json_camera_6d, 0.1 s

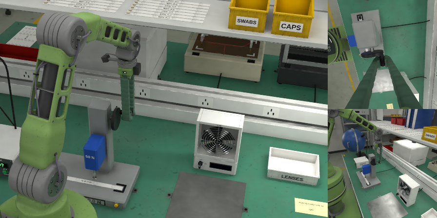R -135 17 1845, -2 82 58, 24 -56 80, 14. Camera 2210, 2 -82 -58
{"arm": {"position": [-0.135, 0.017, 1.845], "rotation": [-0.972, -0.153, 0.180, 0.235, -0.556, 0.797], "gripper": 0.014}}

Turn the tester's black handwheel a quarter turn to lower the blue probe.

{"arm": {"position": [-0.135, 0.025, 1.854], "rotation": [-0.972, -0.152, 0.179, 0.234, -0.561, 0.794], "gripper": 0.010}}
